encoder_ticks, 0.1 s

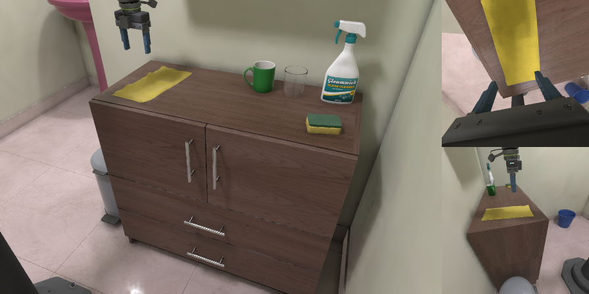R joints 18 48 57 0 75 -13, 659 -205 665, 1 0 -100, -9 -100 0, 80. Camera -261 -879 1042, 75 29 -59, 36 -93 0
2250,2590,2696,2048,2902,1903,80

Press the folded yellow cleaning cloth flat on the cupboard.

2253,2549,2721,2053,2923,1899,110
